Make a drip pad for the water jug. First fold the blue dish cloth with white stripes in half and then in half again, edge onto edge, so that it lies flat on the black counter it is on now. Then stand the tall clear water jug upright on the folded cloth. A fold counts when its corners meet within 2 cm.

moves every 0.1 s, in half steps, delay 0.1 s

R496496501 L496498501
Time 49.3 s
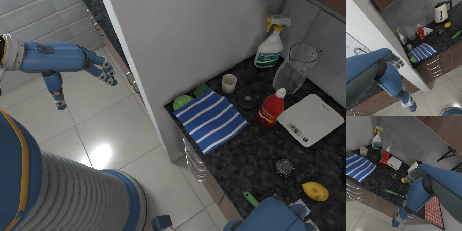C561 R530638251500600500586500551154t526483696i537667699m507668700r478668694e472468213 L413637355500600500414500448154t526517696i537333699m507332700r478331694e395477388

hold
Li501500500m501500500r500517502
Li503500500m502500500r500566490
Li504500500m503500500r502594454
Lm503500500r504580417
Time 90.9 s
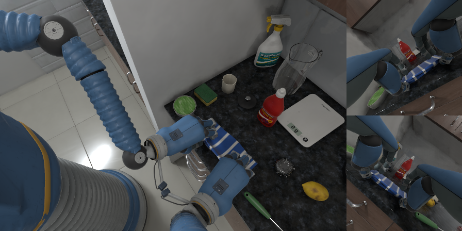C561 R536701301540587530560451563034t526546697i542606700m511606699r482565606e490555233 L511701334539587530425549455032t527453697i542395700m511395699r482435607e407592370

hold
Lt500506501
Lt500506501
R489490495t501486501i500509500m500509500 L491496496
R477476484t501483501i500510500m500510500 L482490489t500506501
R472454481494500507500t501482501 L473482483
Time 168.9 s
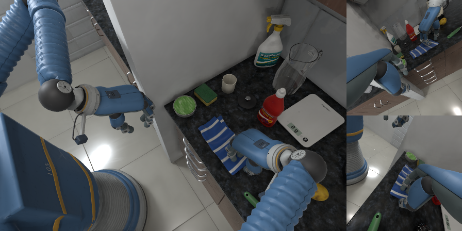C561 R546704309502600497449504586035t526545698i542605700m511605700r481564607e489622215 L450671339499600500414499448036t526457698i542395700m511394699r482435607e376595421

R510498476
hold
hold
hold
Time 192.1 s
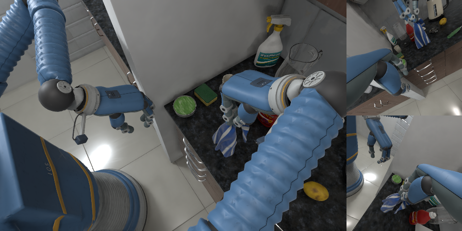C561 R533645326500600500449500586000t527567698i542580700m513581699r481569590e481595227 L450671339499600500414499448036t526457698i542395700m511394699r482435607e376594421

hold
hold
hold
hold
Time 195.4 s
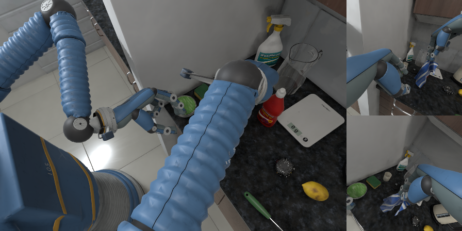C561 R538646341499600500565501576000t527567698i542580700m513581699r481569590e464568220 L486664339573567489469518407046t526461698i542390700m511389699r482435607e389605412

R497494528499552498500 L536490519485476467500e523482456
R497494528499552498500 L534490519485474469500e525478451
R495494530499550496500 L534490519483474469500e524476446
R495494530499552496500 L535488517483474469500e525478440
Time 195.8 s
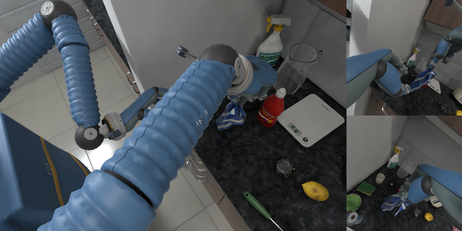C561 R538646345499600500584501555000t527567698i542580700m513581699r481569590e456558232 L493663342585552494485514402046t526461698i542390700m511389699r482435607e393603406

R495494530499552496500 L537490518485474469500e528484439
R495494530499552498500 L537490518485474469500e529486435
R495496530497552497500 L537490518485474469500e529490433
R495498530497548497500m497486493 L535492517487476470500e527492435
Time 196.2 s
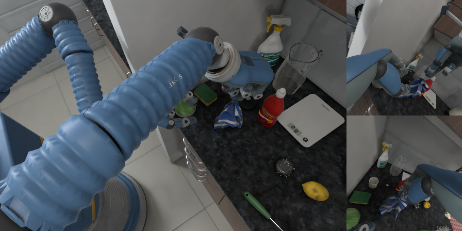C561 R538645350499600501596501529000t527567698i542580700m513581699r481569590e447553247 L500661345593536503500506400046t526461698i542390700m511389699r482435607e397599396

R495498521497536497500 L524492512491482479500e520496452
R495498513
Rt499498500i500504500m499503501r500498505
Rr500497509
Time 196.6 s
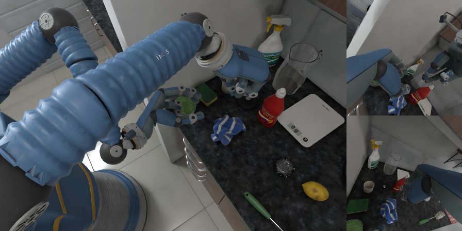C561 R538646353500600499599500510000t527567698i542580700m512580699r481569590e441553259 L504660348596526510510500401046t526461698i542390700m511389699r482435607e401598387

Rr500497511
Rt500509497i499496498m500498498r500498509
Rt501518493i498491496m499493496r500500502
Rt502521492i497490496m499492495r500501497
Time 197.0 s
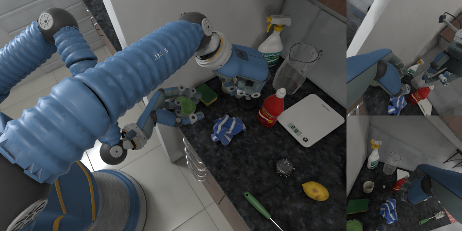C561 R538646353500600499599500510000t527567698i542583699m511582699r481565602e441553260 L504660348596526510510500401046t526461698i542390700m511389699r482435607e401598387

R498496500t502525490i497488495m499489494r500500495
Rt503529488i496486494m499487493r500501496
Rm499488494r500501496
Rt503525490i496488495m499489495r500501496
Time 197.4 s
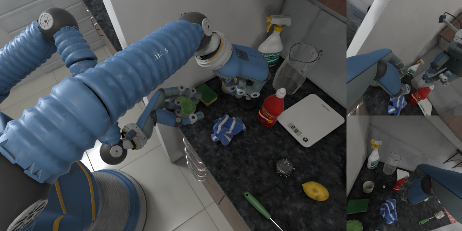C561 R538645353500600499599500510000t527569697i542583699m511582698r481566597e441553260 L504660348596526510510500401046t526461698i542390700m511389699r482435607e401598387

Rt503524490m499490495r500501496
Rt502523491r500501497
Rt502522491i498488495m499490495
Rt503523491
hold
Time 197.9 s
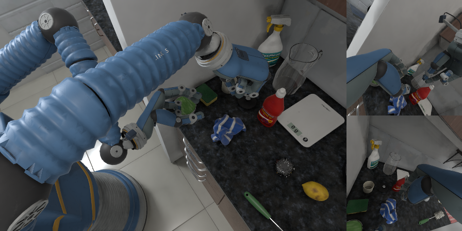C561 R538646353500600499599500510000t527569697i542583699m511582698r481568592e441553260 L504660347596526510510500401046t526461698i542390700m511389699r482435607e401598387

Rt502521492i497490496m499491496
Rr500500501
Rt502520492
Rt502519493m499492496
Rt502520493
hold
Rt502519493i497491497
Rt501513495i498493497m499495497r500499501
Rt501511496i498494498m500495498r500499502
Rm500495498r500499503
Rt502519493i497490496m499492496r500500502
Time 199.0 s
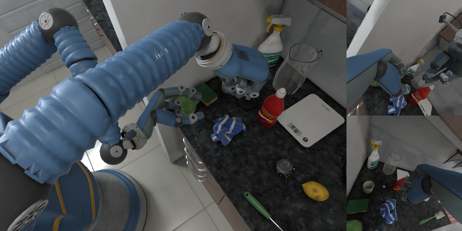C561 R538646353500600499599500510000t527569697i542583699m511582699r481567594e441553260 L504660347596526510510500401046t526461698i542390700m511389699r482435607e401598387

Rt501514495i498492497m499494497
hold
Rt502517494i498491497m500493497
Rt502516494r500500499
Rt501515495i498492497m500494497
Rt501510497i498495498m499496498r500499500
Rr500499501
Rt500507498i498496499m500498499r500499502
Rt500508497i499496498r500500502
Rt500506498r500500502
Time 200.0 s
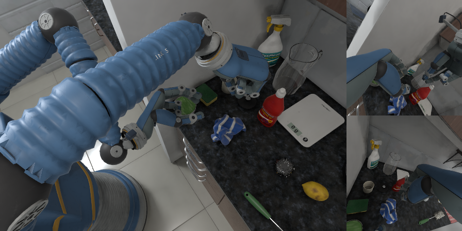C561 R538646353500600499599500510000t527568698i542584700m511582699r481566597e441553260 L504660347596526510510500401046t526461698i542390700m511389699r482435607e401598387

Rt500504498i499497498m500499499r500500502
Rt501513495i498493497m499495497
Rt502520493i497490497m499491496r500500499
Rt503530488i496485494m499487493r500501496
Rt503526490i497487495m499488495
